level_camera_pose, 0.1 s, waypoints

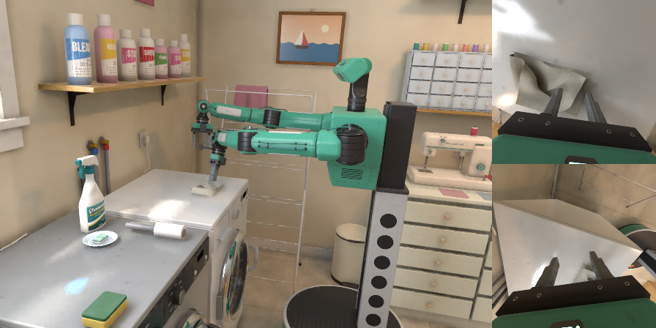R -224 444 1909, -4 98 -17, 97 9 24, 62. L -141 569 1739, -16 95 -28, 19 31 93, 45. Camera 603, 1 27 96, 100 -4 0
R444611727496598483597509524062 L465642685484595472519531593045

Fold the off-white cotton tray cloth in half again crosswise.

R444611727496598483597508524062 L465636685484595472520531593045
